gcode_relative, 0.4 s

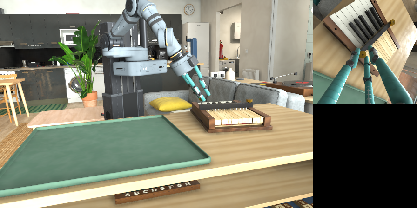R 568 -51 114, 32 43 -84, 49 68 54, 32. Base. Camera 1149 -894 303, -71 68 -21, 70 72 -4

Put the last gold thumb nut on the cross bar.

G91 G1 X-1.2 Y0.0 Z-1.2 A0.0 B0.0 C0.0 S24.9
